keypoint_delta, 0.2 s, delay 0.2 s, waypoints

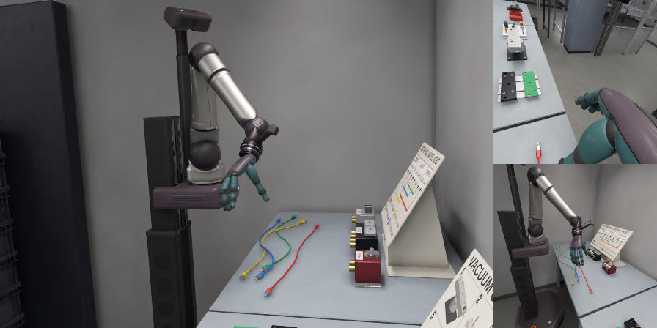R -6 262 1212, 23 92 -31, -81 0 -59, 96, tips 15 -12 123, 21 106 124, 4 106 125, -13 107 122, -28 104 102. Base. Camera 510, -1 13 99, 100 5 0

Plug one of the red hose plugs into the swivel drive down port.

R499543499502499502503500501t500500500i500500500m500500500r500500500 B500500500
